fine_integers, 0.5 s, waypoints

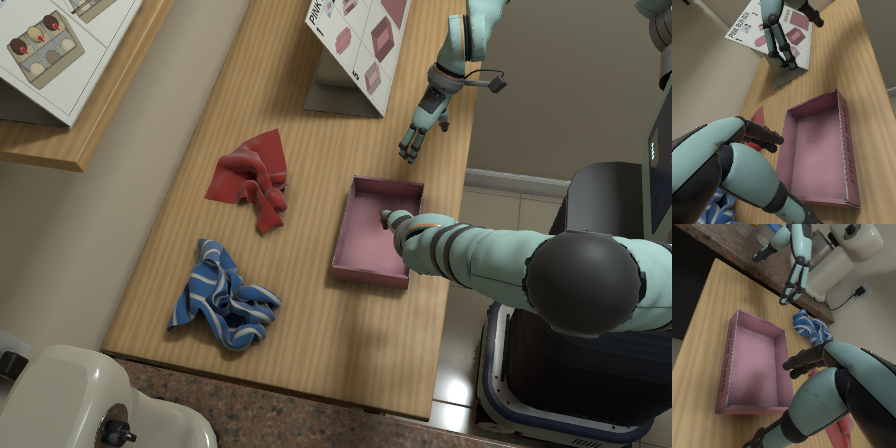R 446 -82 174, -1 -3 -100, 58 82 -3, 81, tips 13 -7 104, 18 86 105, 3 86 106. L 451 133 165, 0 -1 -100, -63 78 -1, 81, tips 13 11 103, 18 -90 104, 3 -90 105. Base. Camera 384 588 1038, 19 -47 -86, -97 -22 -9
44551,-8181,17425,9524,29925,-513,8060,1255,-710,10421,1780,8645,10500,337,8597,10567,45133,13280,16467,10440,-29611,105,8060,1269,1081,10288,1763,-8964,10401,347,-8956,10517,0,0,0

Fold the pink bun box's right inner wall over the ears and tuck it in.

43873,-7952,17727,10533,29635,-9,8055,1256,-1047,10338,1775,8932,10429,337,8933,10569,44409,14317,17338,10560,-29475,-11,8060,1262,1033,10328,1756,-8979,10429,370,-8929,10504,-17,-1,0
